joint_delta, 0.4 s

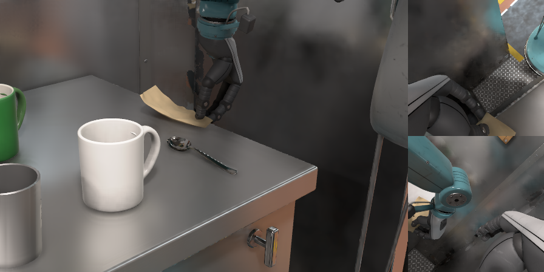R joints 20 -5 -27 130 -14 -115 18, 398 -97 216, 0 0 -100, 100 0 0, 96, tips 15 -12 123, 21 106 124, 4 106 125. L joints 63 -5 -86 40 63 -68 -38, 492 34 6, 3 57 -82, -10 82 57, 7, tips 16 -37 123, 21 -58 124, 4 -60 124. Torso joints 464. Camera -209 740 400, 65 -65 -40, -70 -71 2

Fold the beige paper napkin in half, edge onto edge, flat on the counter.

R499500500499500502500500 L471628559643588583443498t500499500i500502500m500501500
